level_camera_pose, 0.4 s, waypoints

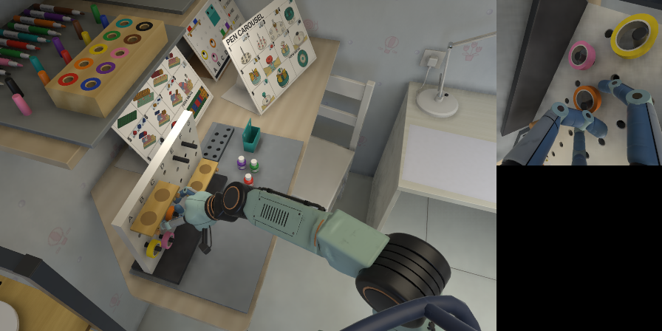R -219 808 477, -73 64 25, -60 -77 21, 58, tips 0 29 102, 35 21 147, -35 21 147. Camera 938, -3 78 62, 100 4 0
R445702369427564525440423521058t500500500i500500500m500500500

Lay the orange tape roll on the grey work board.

R445702369427564525440423521048i494496502m507496502
